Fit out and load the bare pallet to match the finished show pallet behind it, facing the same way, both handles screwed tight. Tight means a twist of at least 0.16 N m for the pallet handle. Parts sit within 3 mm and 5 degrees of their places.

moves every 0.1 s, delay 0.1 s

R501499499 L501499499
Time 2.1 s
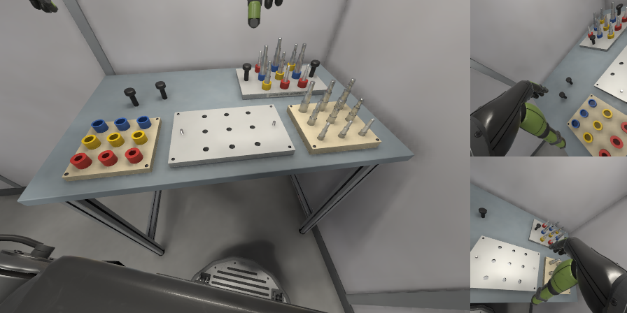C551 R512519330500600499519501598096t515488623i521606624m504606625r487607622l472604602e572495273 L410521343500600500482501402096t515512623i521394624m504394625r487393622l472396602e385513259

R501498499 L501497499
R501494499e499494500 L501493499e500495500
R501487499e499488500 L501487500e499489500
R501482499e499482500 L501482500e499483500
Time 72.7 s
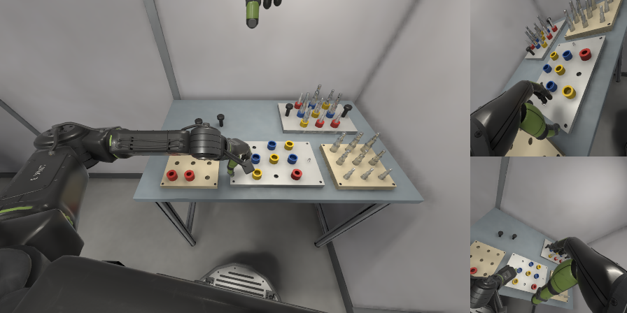C551 R511519330500600499519501598096t515488623i521606624m504606625r487607622l472604602e572495273 L500621334501600502442502418053t514487624i524419625m506419625r490459566l479461560e406574307

L450499498500498501500
L449499498500498500500e459483463
L450500498500498500500
L455502499
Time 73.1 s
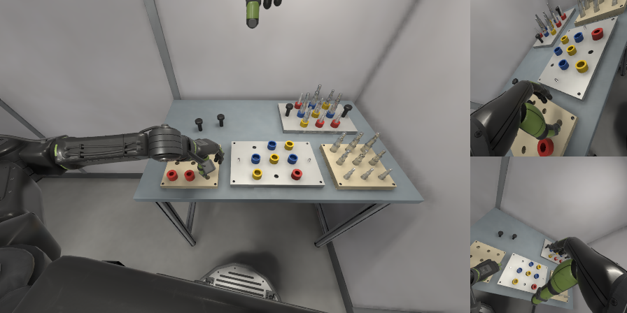C551 R511519330500600499519501598096t515488623i521606624m504606625r487607622l472604602e572495273 L477621334501600501445501416053t514487624i524419625m506419625r490459566l479461560e387567291

L462506498500499500500
L474509499
L486511499
L496507500
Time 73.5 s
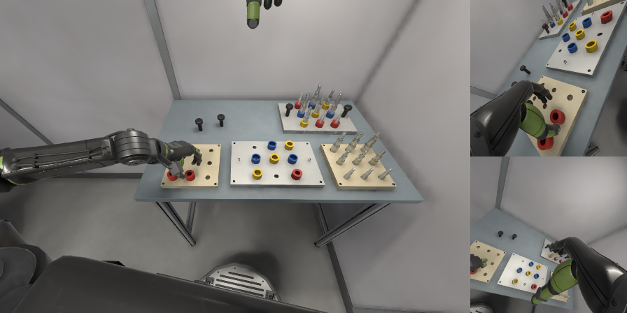C551 R511519330500600499519501598096t515488623i521606624m504606625r487607622l472604602e572495273 L462625334501600501446502416053t514487624i524419625m506419625r490459566l479461560e380565281

L500503500
L501500499
hold
hold
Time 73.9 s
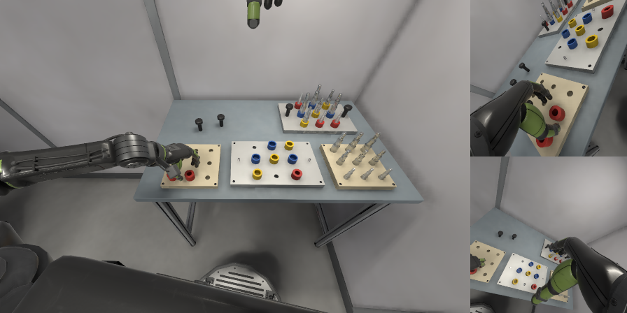C551 R511519330500600499519501598096t515488623i521606624m504606625r487607622l472604602e572495273 L462626334501600501446501416053t514487624i524419625m506419625r490459566l479461560e380565281

hold
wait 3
L502499499
hold
hold
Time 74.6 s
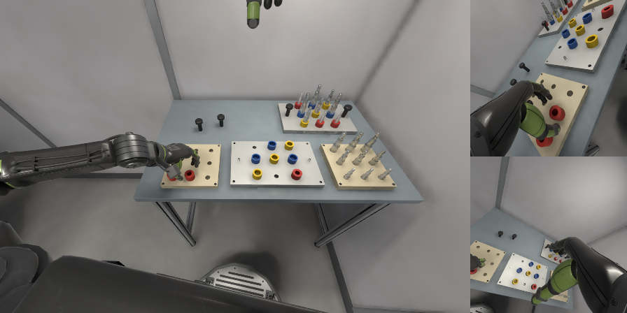C551 R511519330500600499519501598096t515488623i521606624m504606625r487607622l472604602e572495273 L462626334501600501446501416053t514487624i524419625m506419625r490459566l479461560e380565281

hold
L501504498t501495500i500505500m500505500
L501509498
L501511499t500495500i500505500
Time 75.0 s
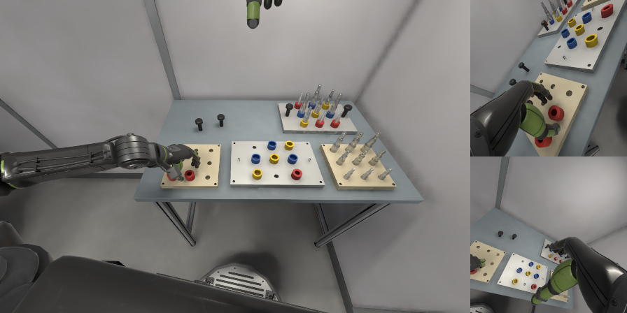C551 R511519330500600499519501598096t515488623i521606624m504606625r487607622l472604602e572495273 L462629334500600501446501416046t515484625i524423625m506423625r490459566l479461560e381566281

L501509499t500496500i500505500m500505500
L501506499t500496500i500505500
Lt500496500i500505500m500505500
Lt500496500i500505500m500505500
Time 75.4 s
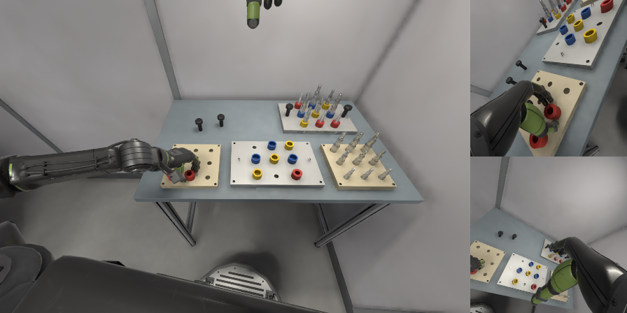C551 R511519330500600499519501598096t515488623i521606624m504606625r487607622l472604602e572495273 L462632334500600501446501416035t515479625i524429625m506429625r490459566l479461560e381567282

Lt500495500i500505500
Lt500495500i500505500m500505500
Lt500498500i500505500m500505500
Li499501500m499500500
Lt500492498i499503499m500501499r500500499l500500499
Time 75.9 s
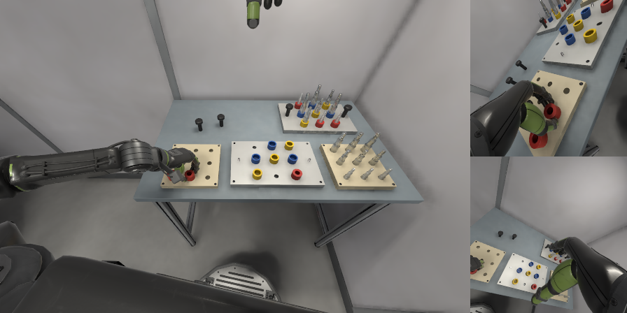C551 R511519330500600499519501598096t515488623i521606624m504606625r487607622l472604602e572495273 L462632334501600501446501416029t515477625i524433626m506433626r490459566l479461560e381567282

L500496499t501486496i499504498m500503498r500500497l500500497
L501491499t501483496i499507498m500506498
L502480499t501486497i499508498r500500497
L505470499m500507498r500500497l501499498
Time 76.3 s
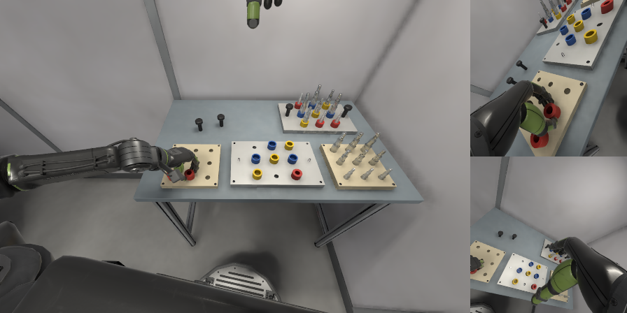C551 R511519330500600499519501598096t515488623i521606624m504606625r487607622l472604602e572495273 L462628334501600501446501416027t515474624i524432625m506432625r490459563l479461557e381566281

L515469499l501499498
L528473499499501501500r500500497l501499498
L541483500499502501500l500500498e525505537
L551493500500502500500t502486497r500499497l500500498e534508543
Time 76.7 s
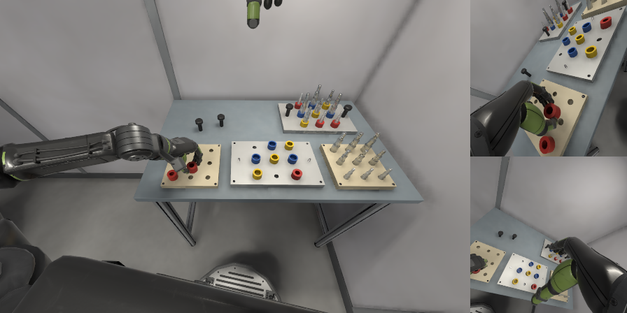C551 R511519330500600499519501598096t515488623i521606624m504606625r487607622l472604602e572495273 L471617334500600501445501416027t515475624i524433625m506433625r490459560l479460555e387566291

L555498500500502500500
L556498499500503500500r500499498l500499498
L556498499501504500500
L556499499501504500500
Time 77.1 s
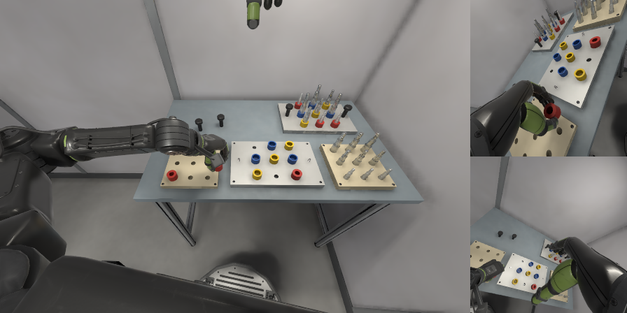C551 R511519330500600499519501598096t515488623i521606624m504606625r487607622l472604602e572495273 L494617334500600500442500418027t515475624i524433625m506433625r490459557l479459552e406571308

L556499499501503500500r499499499l500499499e552505528
L555499499500503500500e552503523
L555500499500503499500e551503518
L555501500
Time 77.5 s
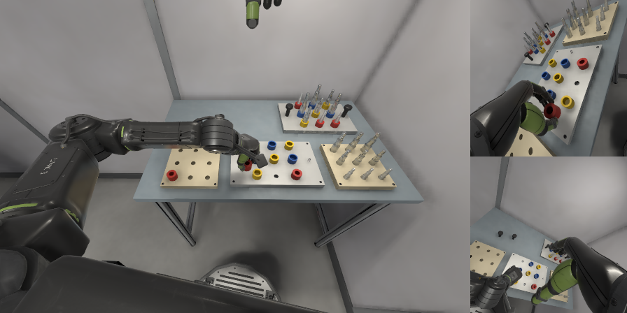C551 R511519330500600499519501598096t515488623i521606624m504606625r487607622l472604602e571495273 L518617334500600500438500422027t515475624i524433625m506433625r490458556l478458551e429573319

L549508499501501500500
L541515499501502500500
L526518499
L512517499
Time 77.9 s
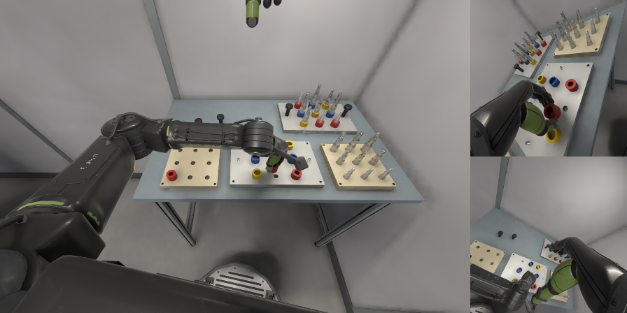C551 R511519330500600499519501598096t515488623i521606624m504606625r487607622l472604602e571495272 L537622335499600501436500423027t515475624i524433625m506433625r490458556l478458551e446577320

L503511499
hold
L499500499
hold
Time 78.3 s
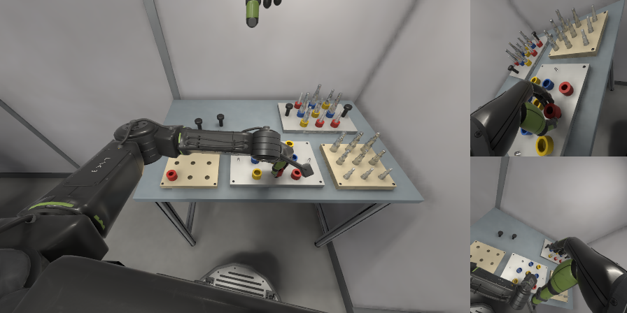C551 R511519330500600499519501598096t515488623i521606624m504606625r487607622l472604602e571495272 L539626335500600501436501423027t515475624i524433625m506433625r490458556l478458551e447579320

hold
hold
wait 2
L499499499
hold
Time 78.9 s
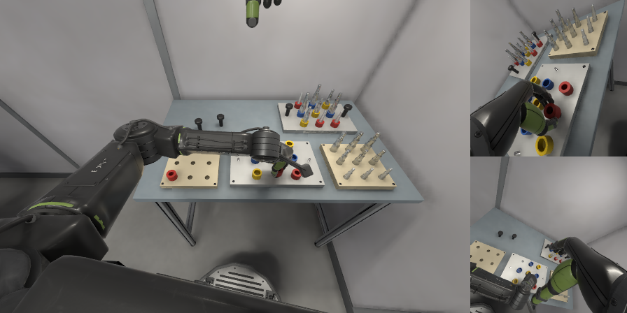C551 R511519330500600499519501598096t515488623i521606624m504606625r487607622l472604602e571495273 L539626335500600501436501423027t515475624i524433625m506433625r490458556l478458551e446579320

L499499499
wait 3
L500500498
L500502498
L500503498
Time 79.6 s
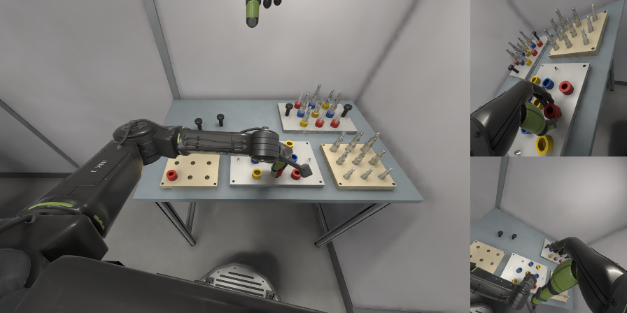C551 R511519330500600499519501598096t515488623i521606624m504606625r487607622l472604602e571495273 L539626335500600501436501423027t515475624i524433625m506433625r490458556l478458551e446579320

L500504499
L500504499
L500504499
L500504499
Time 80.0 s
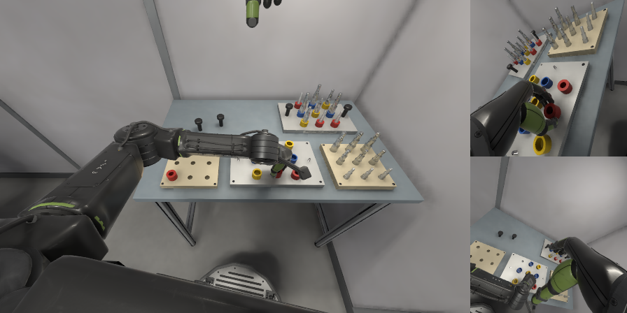C551 R511519330500600499519501598096t515488623i521606624m504606625r487607622l472604602e571495273 L539629335500600501436501423027t515475624i524433625m506433625r490458556l478458551e446580319

L500504499
L500504499
L500503499
L500501499t500486496r500499499
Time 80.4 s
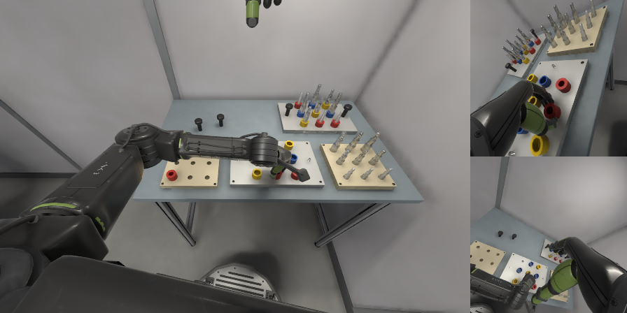C551 R511519330500600499519501598096t515488623i521606624m504606625r487607622l472604602e571495273 L539631335500600501436501423027t515475624i524433625m506433625r490458556l478458551e446581319

L500500499
hold
hold
Lt500493499i499504499m500503499
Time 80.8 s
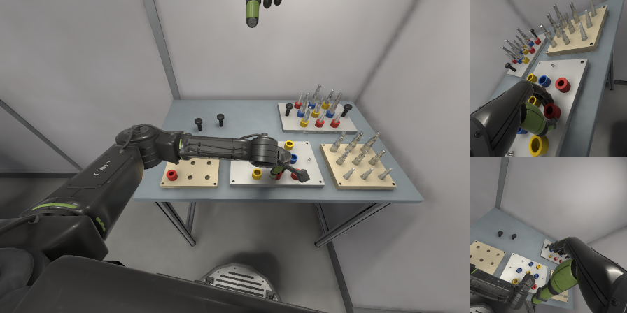C551 R511519330500600499519501598096t515488623i521606624m504606625r487607622l472604602e571495273 L539631335500600502436501423027t515475624i524433625m506433625r490457556l478458551e446582319

L500498499t501500500i500499500m500501500
L500495499t500502500i500498500m500498500
L499491499t500504500i500496500m500496500
L498483499t500510500i500489500m500489500r500501502l500501501e499489503
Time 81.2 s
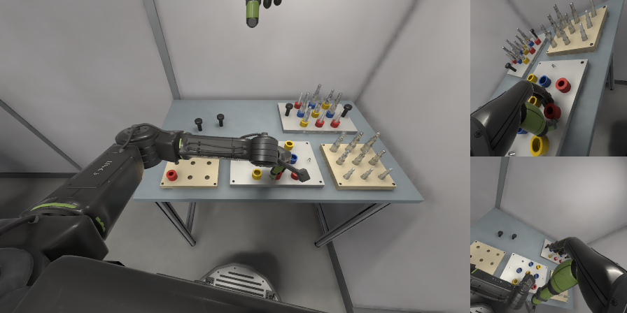C551 R511519330500600499519501598096t515488623i521606624m504606625r487607622l472604602e571495272 L539628334500600501436501423034t515478624i524430625m506430625r490457556l478458551e446581319

L495477499t500510500i500489500m500488500r500504503l501502505e496485504
L484480499500499500500t500507500m500492500r500502506l500501503e485489502
L471488499r500501504l501502505e472493499
L458493499500498500500r500500503l500501504e459495495
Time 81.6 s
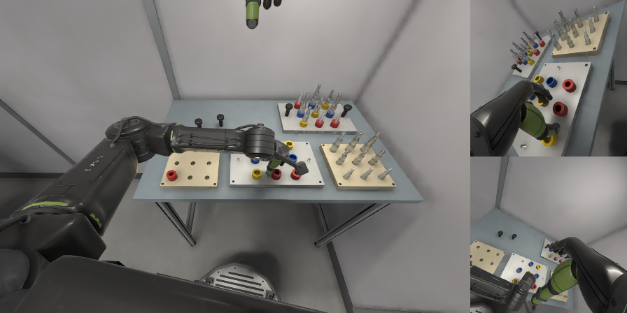C551 R511519330500600499519501598096t515488623i521606624m504606625r487607622l472604602e571495273 L532622334500600501437501423052t515487624i524420625m506420625r490460561l478460555e439576320

R499499499 L449497499500498500500r500499504e451497490
L445499498499497500500e446498485
L445499498499496500500r500500502l501500501e446496481
L445499499500496501500r500500502l501500501e449491478
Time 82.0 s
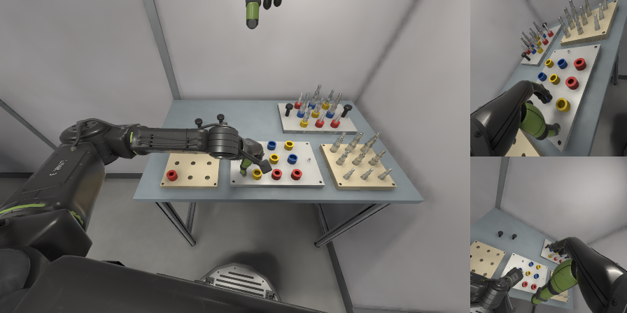C551 R511519330500600499519501598096t515488623i521606624m504606625r487607622l472604602e572495273 L509621334501600501440501420052t515487624i524420625m506420625r490459564l478461558e417575314

L446500499500496501500
L446499499500495500500r500500501
L446499498500495500500
L446499498500496501500
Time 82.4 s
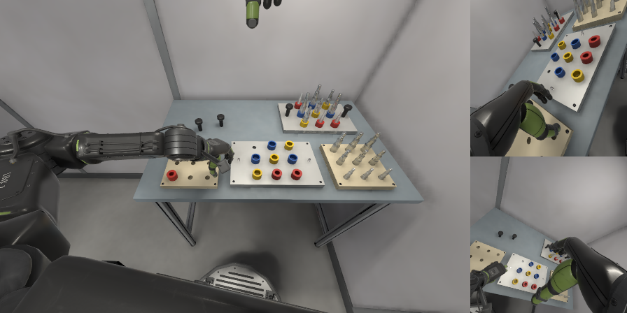C551 R511519330500600499519501598096t515488623i521606624m504606625r487607622l472604602e572495273 L485621334501600501446502416052t515487624i524420625m506420625r490459566l479461559e396571300

L446499499499497501500
L446499499499497500500
L446499499500497500500
L450502499
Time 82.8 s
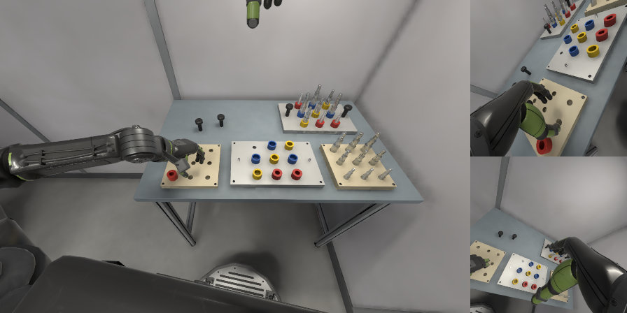C551 R511519330500600499519501598096t515488623i521606624m504606625r487607622l472604602e572495273 L461621334500600501450501413052t515487624i524420625m506420625r490459566l479461559e380564280

L456505499500498500500
L469508499
L483511499
L494508499
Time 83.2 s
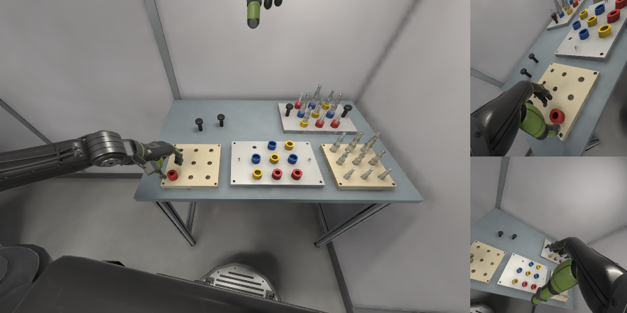C551 R511519330500600499519501598096t515488623i521606624m504606625r487607622l472604602e572495273 L447625334501600501452501413052t515487624i524420625m506420625r490459566l479461559e375560269

L499504499
hold
hold
hold
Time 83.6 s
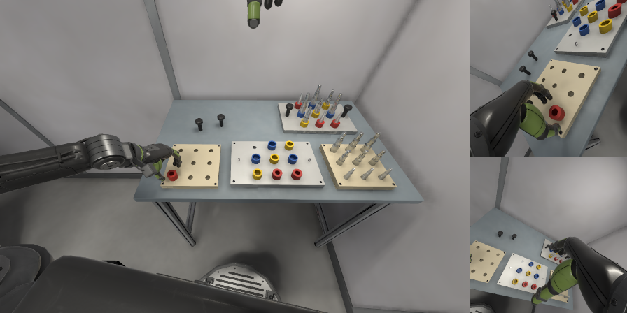C551 R511519330500600499519501598096t515488623i521606624m504606625r487607622l472604602e572495273 L446627334501600501452501413052t515487624i524420625m506420625r490459566l479461559e375560269

hold
hold
L502498499
hold
hold
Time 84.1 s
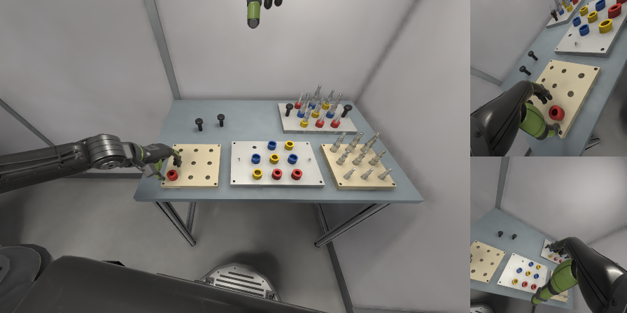C551 R511519330500600499519501598096t515488623i521606624m504606625r487607622l472604602e572495273 L447626334501600501452501413052t515487624i524420625m506420625r490459566l479461559e375560269

hold
L501504499t500495500i500505500m500505500
L501509499
L501511499t500495500i500505500m500505500
L500510499t500496500i500505500m500505500
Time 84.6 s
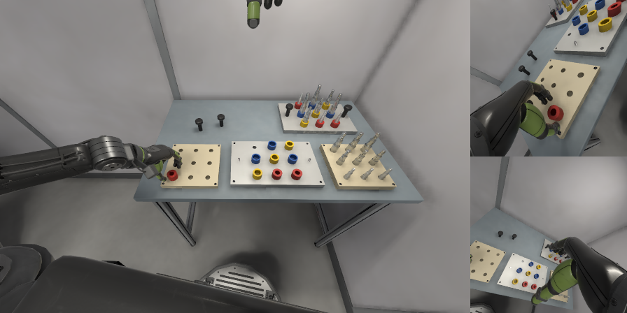C551 R511519330500600499519501598096t515488623i521606624m504606625r487607622l472604602e572495273 L447630334500600501452501413043t515483624i524424625m506425625r490459566l479461559e375561270

L501506498t500496500i500505500m500505500
L501502499t500496500i500505500m500505500
Lt500496500i500505500m500505500
Lt500496500i500505500m500505500
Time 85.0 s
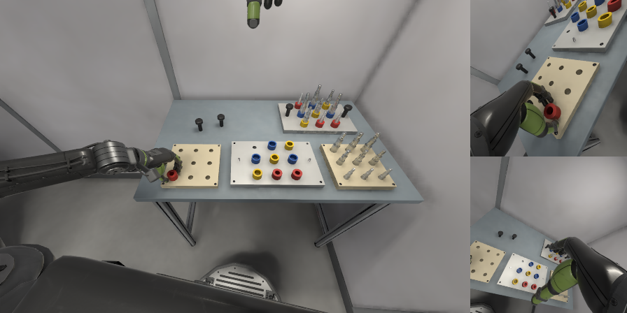C551 R511519330500600499519501598096t515488623i521606624m504606625r487607622l472604602e572495273 L447632334501600501452501413034t515479624i524430625m506430625r490459566l479461559e375561270

Lt500496500i500505500m500505500
Lt500500499i500505500m500501500
L501496498t500496499i499502499m500501499
L501491498t501489498i499503499m500503498r500500498l500500498
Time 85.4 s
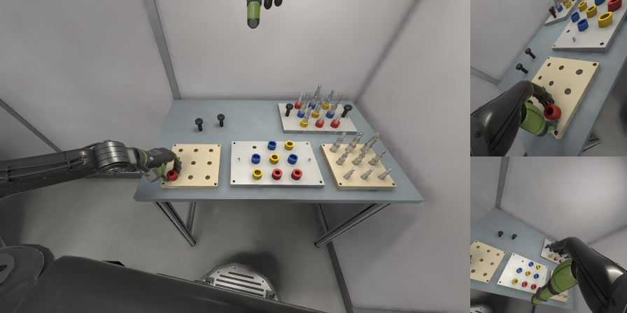C551 R511519330500600499519501598096t515488623i521606624m504606625r487607622l472604602e572495273 L447632334501600501452501413030t515478624i524434626m506433626r490459566l479461559e375561270

L501484499t501484497i499505498m500506498r500500497
L503478501t501487498l501500497
L512480504i499507498r500500497
L522487508t501488497m499507498r500500497l501499498
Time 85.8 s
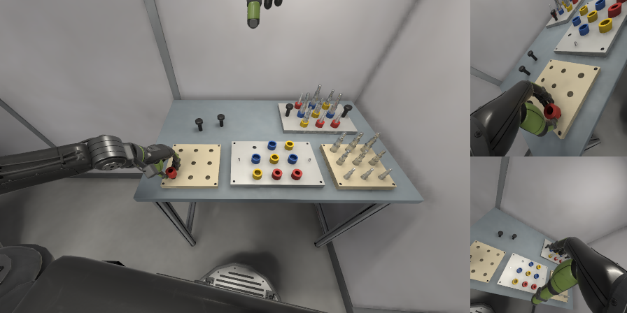C551 R511519330500600499519501598096t515488623i521606624m504606625r487607622l472604602e572495273 L447625335501600501452501412028t515476624i524433625m507433625r490459563l479461557e375560271

L534493515500501500500t501487497l500500498e515509535
L542498519r500500497l500500498
L547499522500502501500l500500498
L548499521t501486497r500499497l500499498
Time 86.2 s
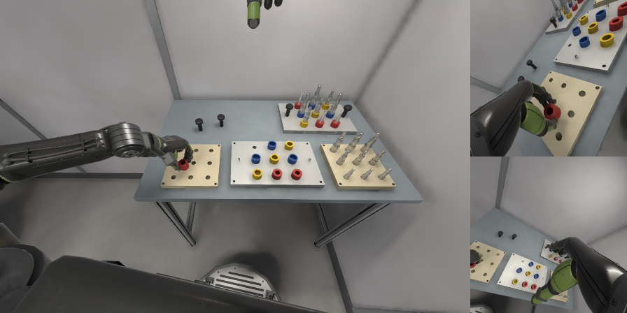C551 R511519330500600499519501598096t515488623i521606624m504606625r487607622l472604602e572495273 L463623342500600500451501413027t515476624i524433625m506434625r490460560l479460554e385566288

L548498521501502500500l500499498
L549498521501503500500r500499498l500499498
L548498521501503500500e540507535
L548498521501502500500e542504532
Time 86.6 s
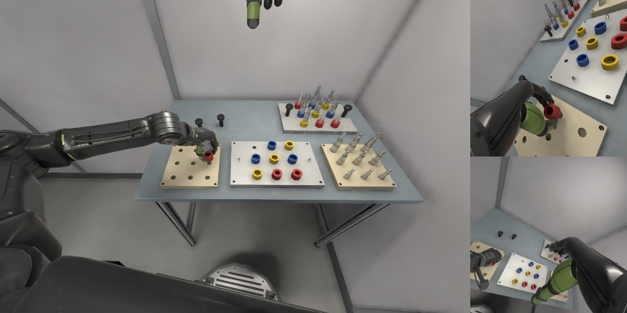C551 R511519330500600499519501598096t515488623i521606624m504606625r487607622l472604602e572495273 L484623352500600500447500415027t515476624i524433625m506434625r490459557l478459552e401571305

L548499521501502500500r499499499l500499499e543504528
L549499521e545503525
L548499521501502500500
L547498521
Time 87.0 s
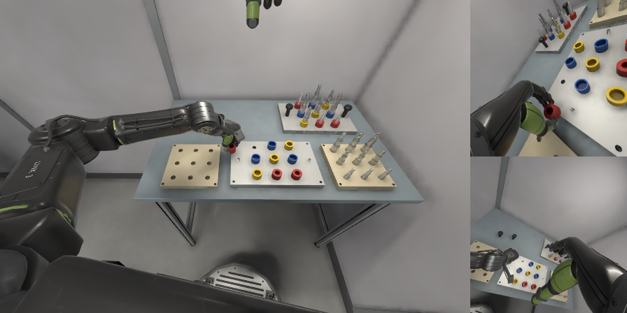C551 R511519330500600499519501598096t515488623i521606624m504606625r487607622l472604602e572495272 L504623361499600501445500417027t515476624i524433625m506434625r490458556l478458551e421572316

L541499518500501499500
L534501514
L521504509
L509506504
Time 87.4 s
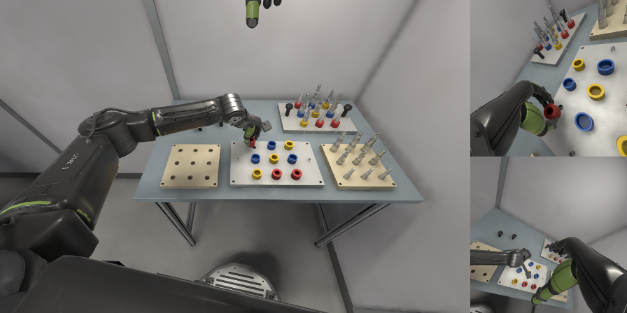C551 R511519330500600499519501598096t515488623i521606624m504606625r487607622l472604602e571495272 L521623369500600500443500418027t515476624i524433625m506434625r490458556l478458551e436573320

L502506501501500500500
hold
L500500499
hold
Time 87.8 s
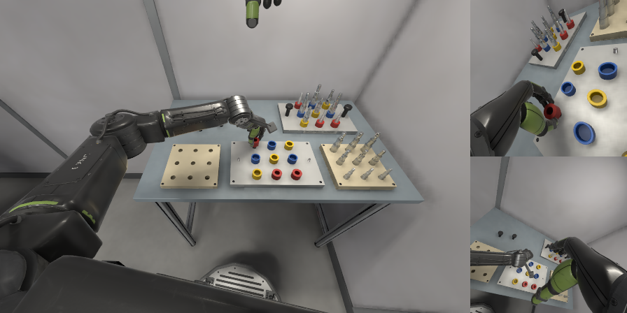C551 R511519330500600499519501598096t515488623i521606624m504606625r487607622l472604602e572495272 L522626370500600501443501418027t515476624i524433625m506434625r490458556l478458551e437574320

hold
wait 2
L501501498
L501503498
L501503499
